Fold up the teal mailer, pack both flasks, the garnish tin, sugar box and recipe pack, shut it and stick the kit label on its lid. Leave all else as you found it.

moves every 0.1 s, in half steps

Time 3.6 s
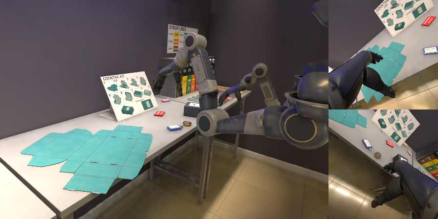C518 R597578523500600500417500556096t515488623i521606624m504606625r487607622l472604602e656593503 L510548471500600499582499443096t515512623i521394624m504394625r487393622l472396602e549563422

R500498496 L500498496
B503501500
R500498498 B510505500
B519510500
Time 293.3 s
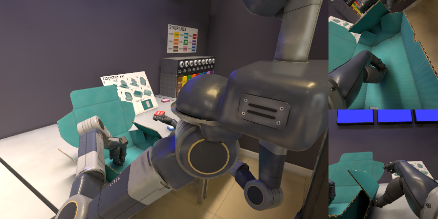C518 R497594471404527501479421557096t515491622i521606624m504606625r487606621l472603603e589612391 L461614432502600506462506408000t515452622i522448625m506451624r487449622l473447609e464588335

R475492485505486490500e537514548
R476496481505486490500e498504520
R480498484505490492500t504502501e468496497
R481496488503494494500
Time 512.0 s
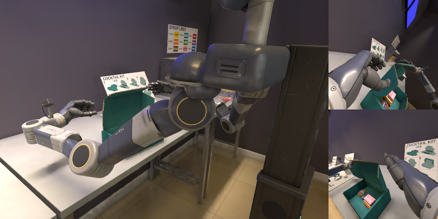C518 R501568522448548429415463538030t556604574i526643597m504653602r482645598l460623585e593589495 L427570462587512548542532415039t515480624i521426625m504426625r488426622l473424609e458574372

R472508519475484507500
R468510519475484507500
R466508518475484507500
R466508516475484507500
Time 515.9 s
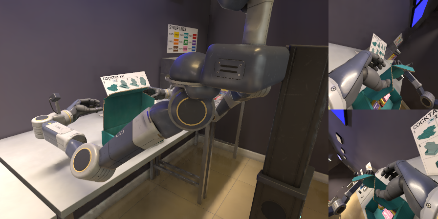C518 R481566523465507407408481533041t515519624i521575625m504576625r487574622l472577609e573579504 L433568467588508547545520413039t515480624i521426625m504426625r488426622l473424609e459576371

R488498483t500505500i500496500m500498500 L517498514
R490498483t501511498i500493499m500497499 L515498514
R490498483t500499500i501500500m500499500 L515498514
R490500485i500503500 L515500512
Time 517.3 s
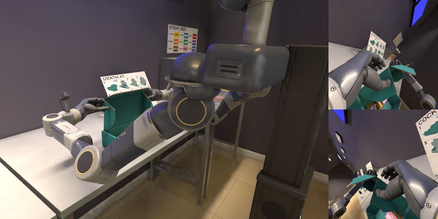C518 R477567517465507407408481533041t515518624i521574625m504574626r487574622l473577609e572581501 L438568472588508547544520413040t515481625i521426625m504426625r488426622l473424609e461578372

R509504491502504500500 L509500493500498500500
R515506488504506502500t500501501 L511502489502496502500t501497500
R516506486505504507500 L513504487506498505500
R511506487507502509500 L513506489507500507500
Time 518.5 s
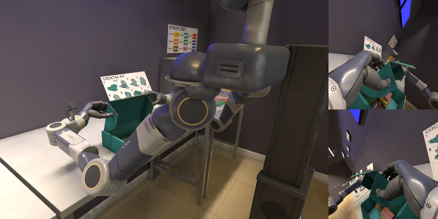C518 R484572511461515409414460531040t515519624i521575625m504574626r487574622l473577609e578589494 L444573466586515550540541418039t516480624i521426625m504426625r488426622l473424609e467585368

R513510487511500513500 L513510489511500513500t499501500
R511512487513500513500t499500500m500499500r500498500l500497500 L513512489513500513500i500501500
R511512487513500513500t500505500i500497500m500498500r500495500l500494500 L515510490513500513500t498500500
R513512487513500513500t501508499i500495499m500497499 L515510490513500513500
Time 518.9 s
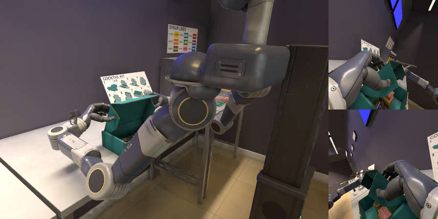C518 R486574509459519411419448527040t515519624i521575625m504573626r487572622l472574609e579591492 L446575464584519551536552422040t515481624i521425625m504426625r488426622l473424609e470587367

R513512487513500513500 L513512489513500513500
R511512489513500513500r500498500l500498500 L513512489513500513500
R511512489511500513500t500502500i500497500 L511512489513500513500i500501500
R511514489511500513500t499500500i500498500m500499500 L511512489513500513500
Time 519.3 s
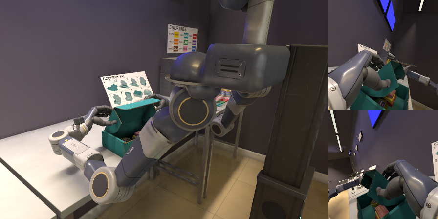C518 R488577507456523413424438522035t516524624i521574625m504572625r487569622l472570609e579593489 L449578462582523553530562428040t515481625i521426625m504426625r488426622l473424609e472590367

R511514489512500515500t499499500 L511514491513500513500i500502500
R511512491513500513500t499498500i500499500 L511512491511500513500
R507508493 L509508495
R502504496502500502500 L504502498502500502500
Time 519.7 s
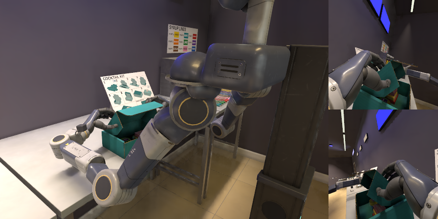C518 R490580505454526415430430517036t515522624i521574625m504572625r487568622l472570609e580594488 L450581461580526555524569432040t515481625i521426625m504426625r488426622l473424609e474591367

Lt499499499
Rt500499500
L502500498502500500500t499498499
R502502496504498504500 L508502497505500507500t500498500
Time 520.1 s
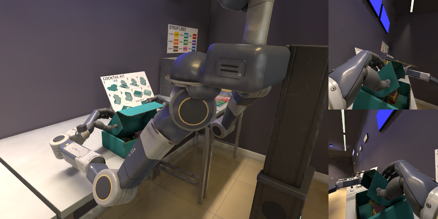C518 R490580505454525415430430517037t515522624i521574625m504572625r487568622l472570609e579594488 L450581461579526555524570433040t515481624i521427625m504426625r488426622l473424609e474591367

R507506493509496507500 L515506496507500511500
R509510491511496511500 L515510492511500513500i501500500
R509512491513498513500 L513512491513500513500t500498500
R509512491513500513500 L511514493511500513500
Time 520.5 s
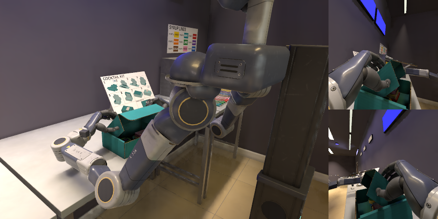C518 R492582504454529416436424509037t516521624i521574625m504572625r487568622l472570609e579594488 L452583459577529557518577438039t515480624i522426625m504426625r488426622l473424609e475592367

R509512491511500513500 L511512493511502513500
R507512491509500511500 L511512493511500511500i500501500
R507510493509500509500 L509512495509500509500
R505508494507500507500 L506508497505500507500i499501500
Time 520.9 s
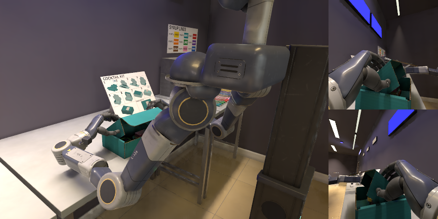C518 R493585503451531418442418503037t516521624i521574625m504572625r487568622l472570609e579595487 L454586458574531559511582444039t515480624i522426625m504426625r488426622l473424609e476593367

R502504496504500504500 L504504498504500504500t500499500
R502502496 L504502498t500498501i499502500
hold
hold
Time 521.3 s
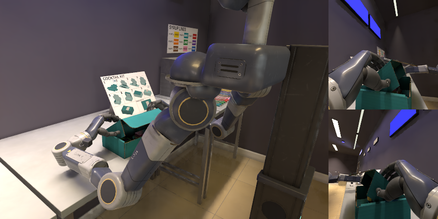C518 R493586502451531419444417502037t516521624i521574625m504572625r487568622l472570609e579595486 L454586458574531560509583445039t515480625i521426626m504426625r488426622l473424609e477593367

Lt500499500
R502498500
R509494511500500502500
R518488524502502500500e508490517 Li500502500
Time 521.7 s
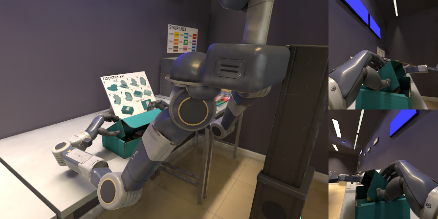C518 R494585503451531419444417502037t515521624i521574625m504572625r487568622l472570609e579594487 L454586458574531560509583445038t515479625i521426626m504426625r488426622l473424609e477593367

R523474527504510496500t500500501i499500500m500501500r500501500l500502500 Lt500500499
R526462523507518491500t500498500i500501500m500502500r500505500l500505500
R523462511509524487500m500503500r500507500l500507500 Lt500500499
R514464500512524485500t500498500i500502500m500503500r500506500l500506500
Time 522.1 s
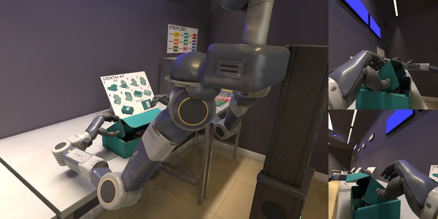C518 R498579509444539427439421505040t515519624i521574625m504574625r487573622l472575609e585596486 L454586458574531560509583445039t515480624i521426626m504426625r488426622l473424609e477593367

R509466493512524485500r500504500
R509468493510526485500t500498500i500502500m500502500l500502500
R511468493510526485500 Li500503499
R509466491510524485500r500501500l500502500 Lt500500501
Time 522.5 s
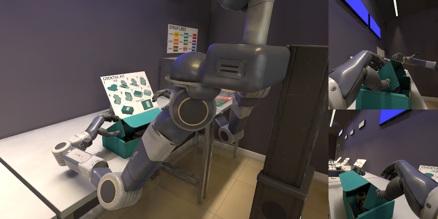C518 R499573508437551442432428511044t515517624i521576625m504576625r487576622l472578609e589599481 L454586458574531560509583445039t515480624i521426626m504426625r488426622l473424609e477593367

R507468487512524485500
R504474484512524485500i500501500m500501500r500501500
R497482475510524485500 Li501503499
R493490467510526485500t500499500r500501500
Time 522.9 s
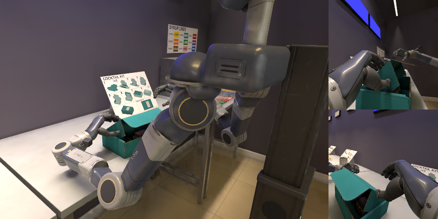C518 R500568505434563459426435518045t515517624i521577625m504577625r487577622l472580609e591601477 L454586458574531560509583445039t515480625i521426625m504426625r488426622l473424609e477593367

R490494463512526485500
R488494461512524485500
R488494461512524485500e501504488 Lt500501500i499503500
R488496461510524485500i500501500m500501500l500501500 Li499504500
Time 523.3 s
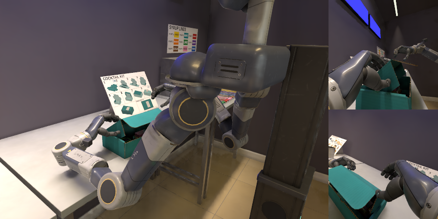C518 R497567498436573477423442528046t515516624i521577625m504577625r487578622l472580609e591603472 L454586458574531560509583445039t515480625i522426625m504426625r488426622l473424609e477593367

R488496461510524485500
R488496461512524485500t500499500r500501500
R486496462512526483500
R486496462512526483500
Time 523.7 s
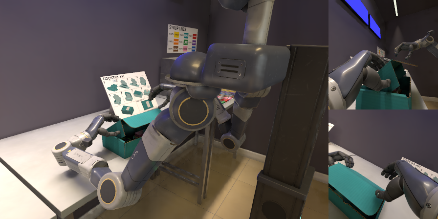C518 R494567490443582495423449538047t515516624i521578625m504578625r487579622l472580609e588602473 L454586458574531560509583445039t515481625i521426625m504426625r488426622l473424609e477593367

R484500458512524485500 Lt499500499i500503500
R481502456512524485500
R479504453512526485500
R479504453512526485500
